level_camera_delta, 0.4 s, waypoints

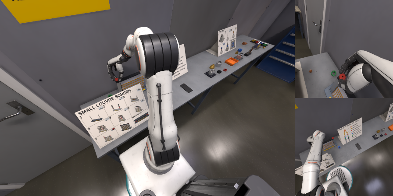R -230 542 611, -9 98 -20, -92 0 39, 19, tips 21 45 176, 34 84 178, 9 86 177, -14 61 79, -31 60 72. Base. Head -34 52. Camera 778, 0 79 62, 100 0 0

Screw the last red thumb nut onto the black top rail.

R499499501500532500485t502513497i499494498m499493497r500500500l501500500 B500500500
